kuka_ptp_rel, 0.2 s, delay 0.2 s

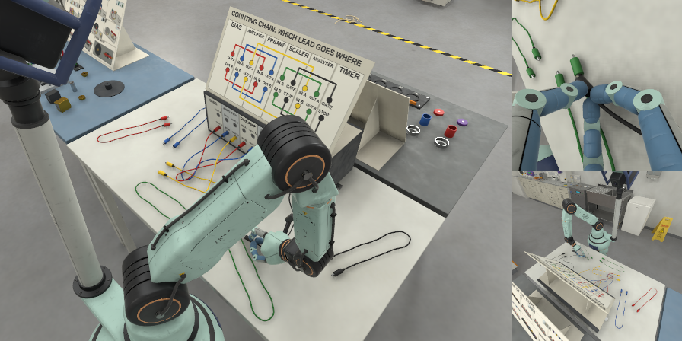R joints 29 36 131 62 56 4, 295 17 26, 4 77 -64, -3 -64 -77, 8, tips 0 -20 147, 7 -3 140, -7 -3 140. Torso joints 280. Base. Camera -130 -355 925, 52 46 -72, 66 -75 0

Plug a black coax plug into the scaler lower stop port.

PTP_REL {A1 -0.05, A2 -4.16, A3 0.43, A4 -1.66, A5 1.12, A6 4.86}
GRIP(13.1)
